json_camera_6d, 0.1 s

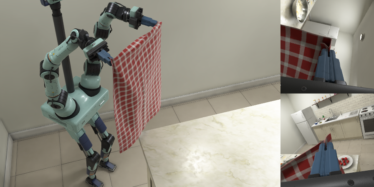R -120 -130 1176, 66 53 -52, -74 59 -33, 2. L 67 -340 1422, 92 34 -20, 11 -70 -71, 2. Camera 2235, -4 -74 -67
{"right": {"position": [-0.120, -0.130, 1.176], "rotation": [-0.134, -0.603, -0.787, -0.736, 0.592, -0.328], "gripper": 0.002}, "left": {"position": [0.067, -0.340, 1.422], "rotation": [0.378, -0.629, 0.679, 0.106, -0.699, -0.707], "gripper": 0.002}}

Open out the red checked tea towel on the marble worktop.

{"right": {"position": [-0.121, -0.134, 1.172], "rotation": [-0.137, -0.621, -0.771, -0.740, 0.582, -0.337], "gripper": 0.000}, "left": {"position": [0.067, -0.344, 1.419], "rotation": [0.375, -0.632, 0.678, 0.091, -0.702, -0.706], "gripper": 0.000}}
